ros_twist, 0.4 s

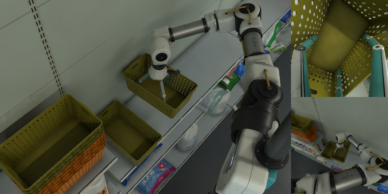R 420 -374 235, 0 1 -100, 28 96 1, 174, tips 0 -92 201, 83 45 200, -83 45 201. Base. Camera 162 447 1443, 20 -53 -82, -92 -39 2

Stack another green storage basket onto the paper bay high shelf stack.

twist: {linear: {x: 0.016, y: 0.089, z: 0.184}, angular: {x: 0.00, y: -0.01, z: 0.32}}
gripper: {position: 0.175}
thumb: {thumb_x: 0.000, thumb_y: -0.002, thumb_z: -0.003}
index: {index_x: 0.000, index_y: 0.003, index_z: 0.000}
middle: {middle_x: -0.002, middle_y: 0.005, middle_z: -0.002}
cmd_vel: {linear: {x: 0.000, y: 0.000}, angular: {z: 0.000}}
